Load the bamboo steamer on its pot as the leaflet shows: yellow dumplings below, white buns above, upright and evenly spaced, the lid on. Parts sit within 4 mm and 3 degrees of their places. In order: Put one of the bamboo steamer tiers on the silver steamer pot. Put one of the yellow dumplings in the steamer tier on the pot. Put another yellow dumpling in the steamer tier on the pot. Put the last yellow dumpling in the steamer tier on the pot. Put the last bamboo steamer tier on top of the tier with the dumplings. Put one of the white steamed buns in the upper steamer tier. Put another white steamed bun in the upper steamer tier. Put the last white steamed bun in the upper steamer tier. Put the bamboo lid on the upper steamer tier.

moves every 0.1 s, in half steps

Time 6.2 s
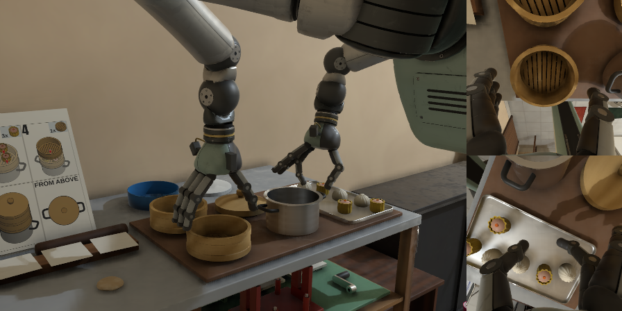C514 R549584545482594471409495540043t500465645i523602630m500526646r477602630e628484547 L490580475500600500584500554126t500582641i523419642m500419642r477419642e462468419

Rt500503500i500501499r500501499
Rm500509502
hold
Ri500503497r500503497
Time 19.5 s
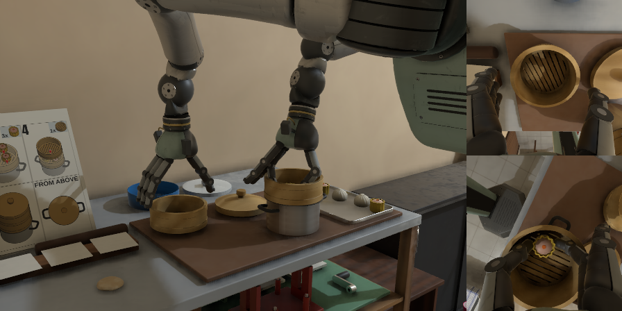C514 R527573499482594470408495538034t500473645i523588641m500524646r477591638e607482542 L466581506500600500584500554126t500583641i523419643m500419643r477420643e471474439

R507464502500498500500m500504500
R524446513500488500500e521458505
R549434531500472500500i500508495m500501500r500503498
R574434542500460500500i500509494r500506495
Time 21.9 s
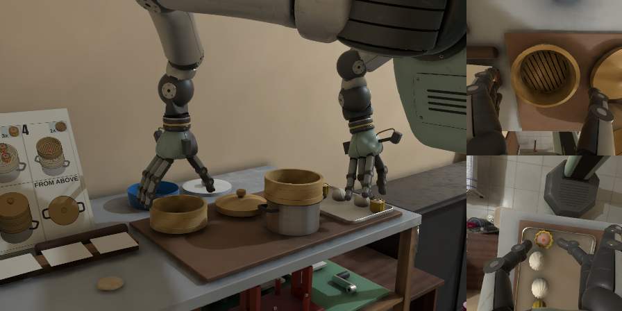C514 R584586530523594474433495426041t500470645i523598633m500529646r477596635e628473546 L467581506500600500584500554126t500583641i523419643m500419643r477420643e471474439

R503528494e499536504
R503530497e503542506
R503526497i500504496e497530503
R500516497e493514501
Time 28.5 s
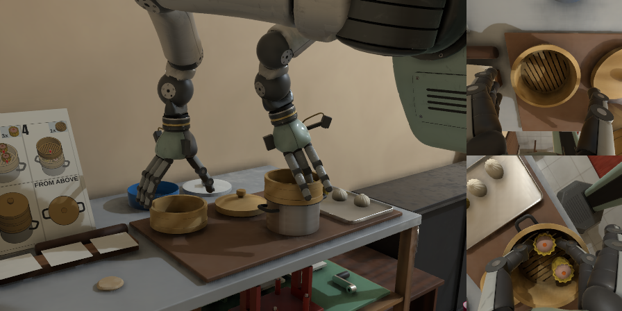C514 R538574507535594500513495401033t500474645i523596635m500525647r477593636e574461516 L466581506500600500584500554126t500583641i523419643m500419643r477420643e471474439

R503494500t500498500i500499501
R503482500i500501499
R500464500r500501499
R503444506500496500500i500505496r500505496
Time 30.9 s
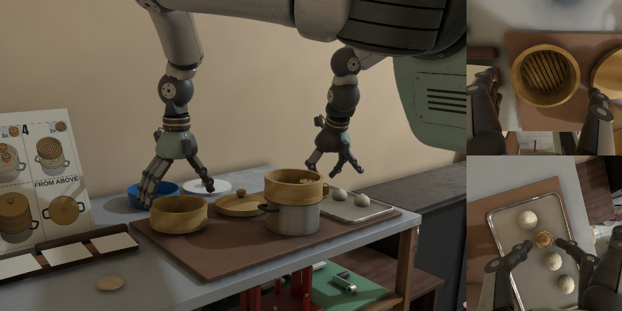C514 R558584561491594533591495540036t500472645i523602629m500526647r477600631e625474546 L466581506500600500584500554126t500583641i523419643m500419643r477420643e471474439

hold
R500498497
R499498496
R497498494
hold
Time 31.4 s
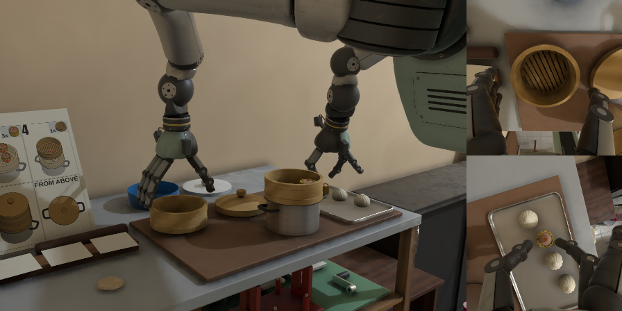C514 R557584560491594533591495540036t500472645i523602629m500526647r477600631e625474546 L466581506500600500584500554126t500583641i523419643m500419643r477420643e471474439

hold
R501498499
R503500500t500498500m500502500
R504506501t500496500m500504500
R506516503m500504500
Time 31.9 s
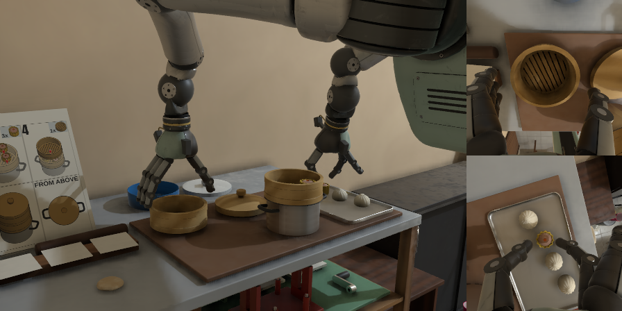C514 R558585560491594533591495540038t500471645i523602629m500527647r477600631e625475546 L466581506500600500584500554126t500583641i523419643m500419643r477420643e471474439

R504526501
R501532499500498500500
R499528499
R500520500e496524501
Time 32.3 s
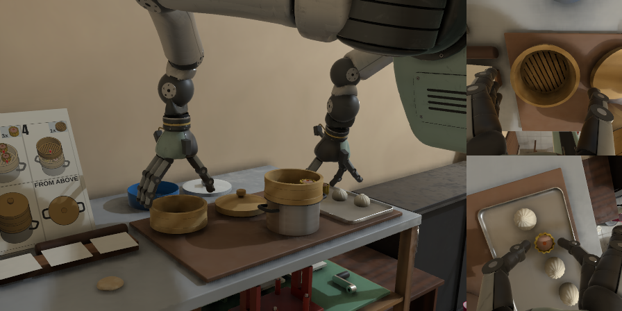C514 R558591561491594533591495541044t500468645i523602629m500530647r477600631e624479546 L466581506500600500584500554126t500583641i523419643m500419643r477420643e471474439

Re501518501
hold
hold
hold
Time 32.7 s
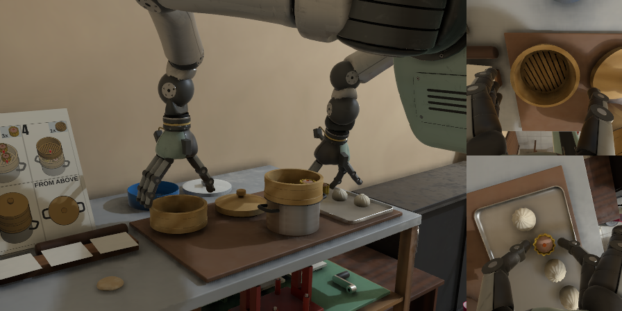C514 R558592561490594533591495541044t500468645i523602629m500530647r477600631e624481546 L466581506500600500584500554126t500583641i523419643m500419643r477420643e471474439

Rt500502500m500498500r500502498
Rt500505500m500495500
Rt500509500m500491500
Rt500505500m500495500
Rt500505500m500495500
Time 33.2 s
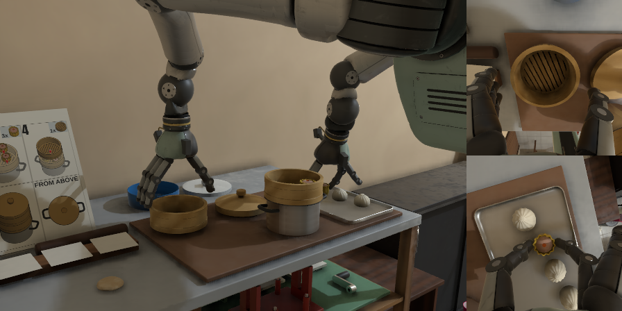C514 R558592561490594533591495541031t500475645i523602629m500524647r477600632e624480546 L466581506500600500584500554126t500583641i523419643m500419643r477420643e471474439

Rt500501500m500499500
Rt500503499i500497502m500495498r500501499
Ri500495504r500499500
Rt500503499i500494505r500499501
Rm500496499
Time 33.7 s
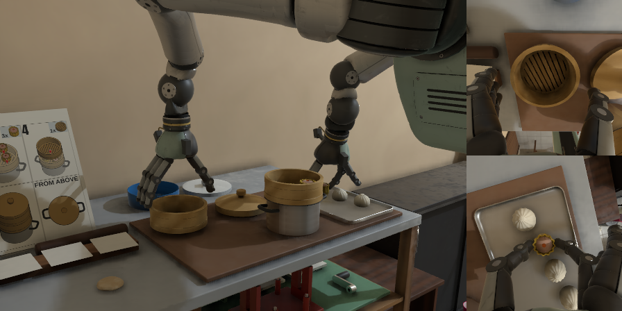C514 R558592561490594533591495541030t500475645i523598633m500523646r477596635e624480546 L466581506500600500584500554126t500583641i523419643m500419643r477420643e471474439

R501492499i500496503r500501499
R500476497i500496503
R497456491
R485432470500496500500r500498501
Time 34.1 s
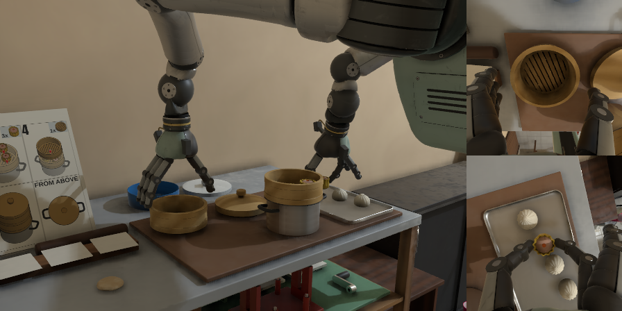C514 R557586560490594533591495541030t500475645i523594636m500523646r477597634e625478546 L466581506500600500584500554126t500583641i523419643m500419643r477420643e471474439

R473414451500492500500
R464408440500490500500r500496503
R462410437500490500500
R462414434499490499500
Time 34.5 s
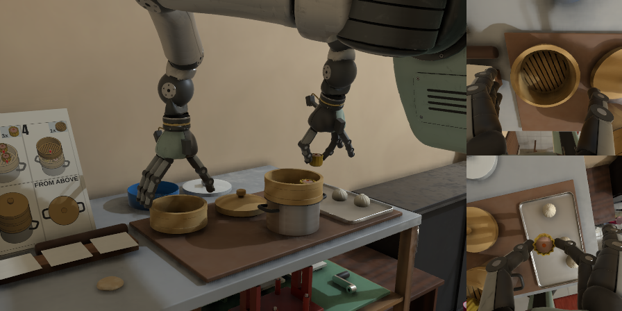C514 R549566547487594532588495548030t500475645i523593636m500523646r477594636e622467544 L466581506500600500584500554126t500583641i523419643m500419643r477420643e471474439

R462416431500490497500e455446477
R459418428500490500500e448426464
R458422424500490500500e448426458
R448438414500490500500e439446456
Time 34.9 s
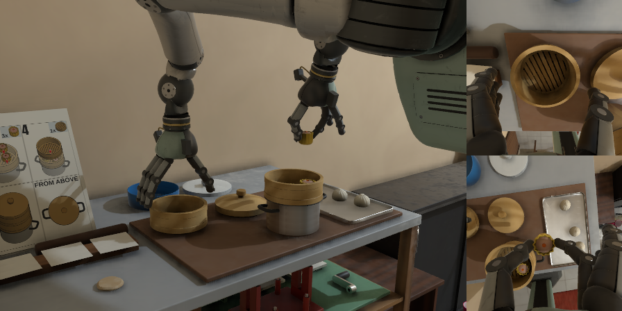C514 R540549532485594532584495555030t500475645i523593637m500523646r477593637e612453537 L466581506500600500584500554126t500583641i523419643m500419643r477420643e471474439

R441466407499490499500e422454448
R438504407500490500500e412476446
R445538414500490500500e410512456
R464570443e430544479
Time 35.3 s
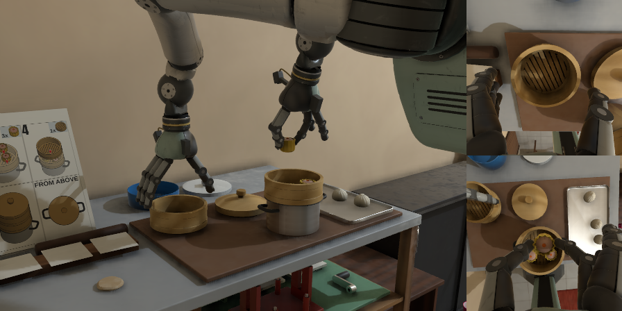C514 R526553513484594531580494560030t500475645i523593637m500523646r477593637e594448526 L466581506500600500584500554126t500583641i523419643m500419643r477420643e471474439

R485584476e453558498
R501576496e476564512
R508554500e490552515
R508528500e497528508
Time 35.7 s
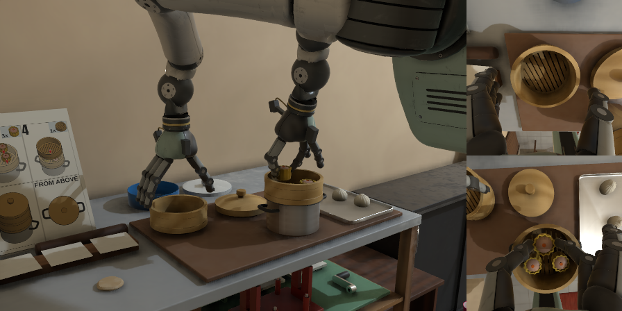C514 R526568512484594530580495560030t500475645i523593637m500523646r477593637e587460527 L466581506500600500584500554126t500583641i523419643m500419643r477420643e471474439

hold
hold
hold
R501498501500498500500
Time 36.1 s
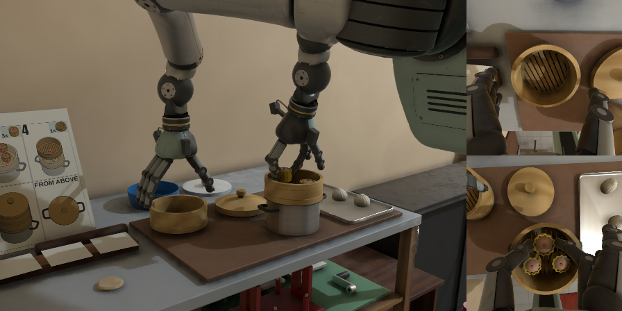C514 R526568511483594530579495561030t500475645i523593637m500523646r477593637e587460527 L466581506500600500584500554126t500583641i523419643m500419643r477420643e471474439

hold
R501506501 L503502500
R501518501 L504510501
R501524501 L506520500
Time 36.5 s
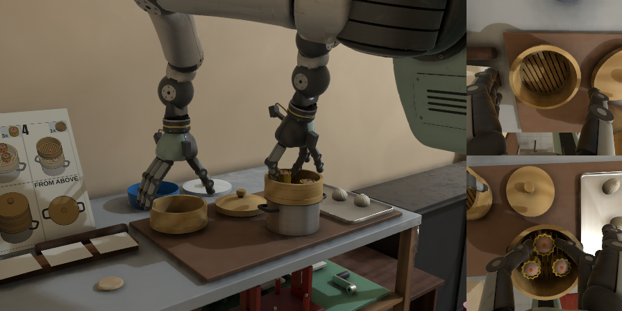C514 R526571512483594530579495561030t500475645i523593637m500523646r477593637e586462528 L467582506500600500584500554126t500583641i523419643m500419643r477420643e471475440

R503524500 L506530500
R503516500 L506530500
R503508500 L504522499
L501510499
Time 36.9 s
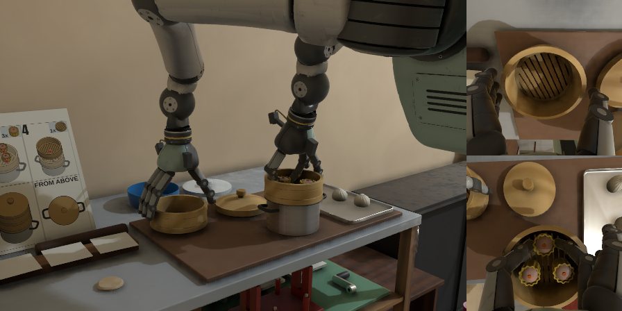C514 R526574512483594530579495561030t500475645i523593637m500523646r477593637e586464528 L467588506500600500584500554126t500583641i523419643m500419643r477420643e472478441

hold
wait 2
Rt500501500m500498500 Lt500496502i500503502m500505502r500504502
Rt500499500m500500501 L501500499t500493504i500507504m500508504r500507504
Rm500501500 Lt500490504i500510504m500511504r500510504
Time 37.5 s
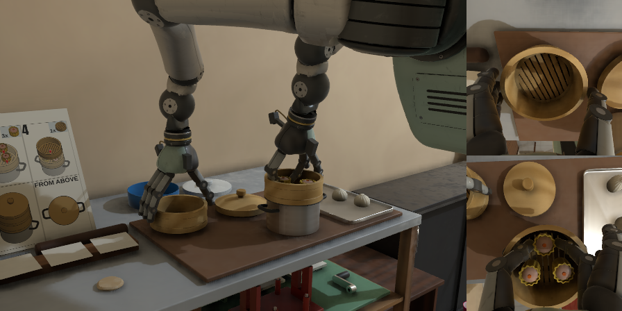C514 R526574512483594530579495561031t500475645i523593637m500524647r477593637e586464528 L467589506500600500584500554126t500579643i523423645m500424645r477423645e472479441

Rt500499500 Lt500489503i500512503m500510503r500512503
R501498499t500499500m500501499 L503498497i500510501m500507501r500504501
R501490499t500498500m500501500 Lt500501499i500505500m500501500r500504500
R503470497m500501500 Lt500505499i500500501m500503501r500501500
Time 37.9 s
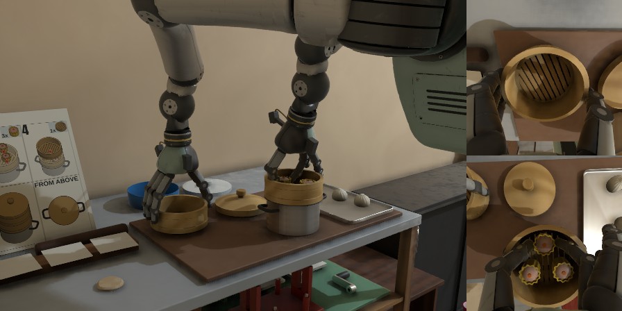C514 R526573512483594530579495561033t500473645i523593637m500525646r477593637e586464528 L467589506500600500584500554126t500574644i523432646m500429646r477432647e472479441

R509450497t500499500 Lt500494503i500504502m500508503r500506502
R527434513i500504497m500501500r500504497 Lt500482506i500510503m500512504r500510503
R547432535i500507495r500507495 Lt500477507i500512503m500512504r500511503
R568456562i500508494r500508494 Lt500475507i500514501m500516502r500514501
